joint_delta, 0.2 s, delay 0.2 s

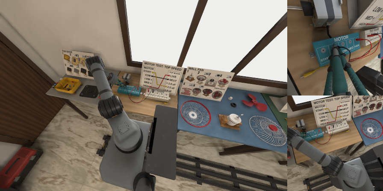R joints 42 9 67 79 -61 56 24, 317 -530 69, -45 -30 -84, -68 -50 54, 14. Torso joints 853. Base. Head -77 54. Camera -45 100 857, 13 -57 -81, -98 -22 0

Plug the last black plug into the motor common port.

R501500510493504493501486 B500500500
